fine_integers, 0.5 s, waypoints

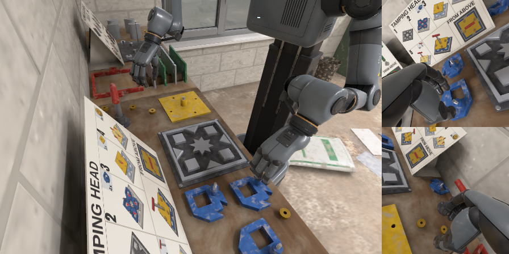R 532 -252 913, 0 0 -100, 97 26 0, 43, tips 17 17 123, 26 77 124, 6 77 124, -15 77 121. L 518 279 872, 0 0 -100, -99 13 0, 34, tips 17 -22 123, 26 -72 124, 6 -72 124, -15 -73 121. Camera 907 402 1324, -51 -55 -66, -75 66 2
53182,-25246,91341,-19104,-24882,-2,4293,1707,1717,12347,2625,7659,12442,560,7660,12425,-1532,7750,12118,51767,27917,87176,-20733,23570,50,3357,1705,-2218,12328,2582,-7206,12440,560,-7243,12443,-1494,-7332,12112

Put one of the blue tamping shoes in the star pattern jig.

53174,-25252,91341,-19160,-24909,-70,4379,1712,1636,12352,2600,7698,12437,560,7687,12416,-1575,7724,12116,51765,27910,84676,-20736,23567,49,3696,1710,-1905,12289,2586,-7358,12467,560,-7354,12466,-1538,-7315,12113
